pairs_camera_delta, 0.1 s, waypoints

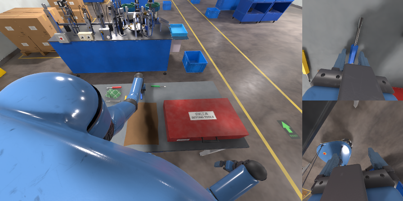R 465 439 636, 0 57 82, 85 43 -30, 94. L -100 -67 1020, 0 57 82, 100 -6 4, 40. Base. Head 32 55. Camera 1610, 0 -57 -82

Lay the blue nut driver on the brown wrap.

L: position x=+0 y=+1 z=+0 grip=-6 | base forward=+0 left=+0 turn_left=+0.0 | head pan=-0.3 tilt=+0.0
